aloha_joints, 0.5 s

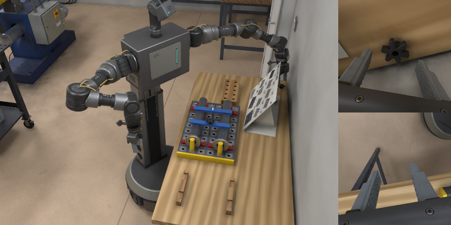R joints 113 61 -122 133 -74 0 119, 377 -383 1017, 0 0 -100, -63 77 0, 46. L joints 82 78 -116 51 -49 23 78, 386 795 903, 21 2 -98, -10 100 -1, 68. Torso joints 816. Base. Camera 1458 -952 2238, -62 45 -64, 61 79 -3
[1.433, 1.368, -2.028, 0.891, -0.851, 0.393, 1.365, 0.62, 1.973, 1.071, -2.130, 2.319, -1.294, 0.000, 2.079, 0.41, 0.816, 0.000, 0.000, 0.000]

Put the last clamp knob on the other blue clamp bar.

[1.363, 1.339, -2.025, 0.859, -0.788, 0.424, 1.395, 0.62, 1.973, 1.070, -2.130, 2.318, -1.294, 0.001, 2.080, 0.41, 0.816, 0.000, 0.000, 0.000]
